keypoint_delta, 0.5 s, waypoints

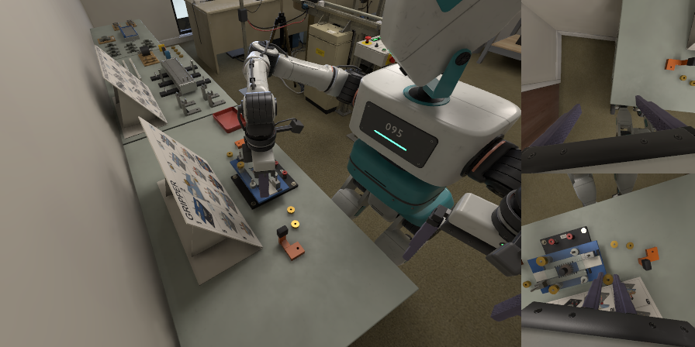R -18 532 438, -1 100 0, 10 0 -99, 23. L 303 445 153, 0 100 0, -70 0 71, 128. Base. Camera 651, -4 73 68, 100 5 0

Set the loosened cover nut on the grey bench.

R518543469520499468481499528 L500500500 B500500500
